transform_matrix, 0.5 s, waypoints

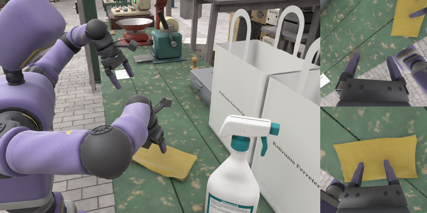R 385 -39 41, 26 28 -93, 73 -68 0, 48. L 332 167 175, 38 -12 -92, -67 -72 -18, 66. Camera 266 -626 509, 20 85 -49, 97 -24 -2
right matrix: 0.632 0.730 0.259 0.385 0.676 -0.683 0.275 -0.039 0.378 0.001 -0.926 0.041; gripper: 0.048
left matrix: 0.637 -0.670 0.382 0.332 -0.682 -0.720 -0.125 0.167 0.358 -0.181 -0.916 0.175; gripper: 0.066

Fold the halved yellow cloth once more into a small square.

right matrix: 0.655 0.735 0.176 0.390 0.711 -0.678 0.185 -0.043 0.256 0.004 -0.967 0.033
left matrix: 0.638 -0.668 0.383 0.333 -0.682 -0.721 -0.122 0.166 0.358 -0.183 -0.916 0.175
